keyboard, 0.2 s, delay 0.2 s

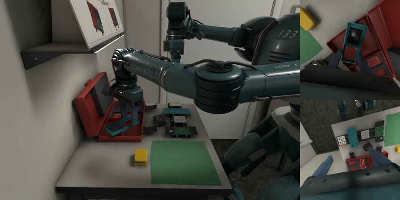R 94 198 705, 0 100 0, -2 0 -100, 110. L -77 327 558, 0 100 0, -67 0 74, 49. Base. Camera 378, 0 42 91, 100 1 0

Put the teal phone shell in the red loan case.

L> d2 f1 w12 e8 x5
